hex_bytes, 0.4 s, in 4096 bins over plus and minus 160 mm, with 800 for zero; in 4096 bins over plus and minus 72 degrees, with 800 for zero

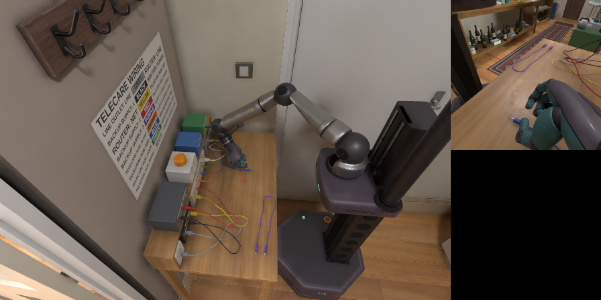R 43 987 819, 51 86 5, 9 0 -100, 8, tips 17 31 106, 18 63 108, 6 43 74, -10 40 66, -22 40 59. Base. Camera 1845, -5 73 68, 100 6 0

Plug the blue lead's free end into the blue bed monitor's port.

72981985C7E87FF827EAB800800800800800800800800800800800800800800800800800800
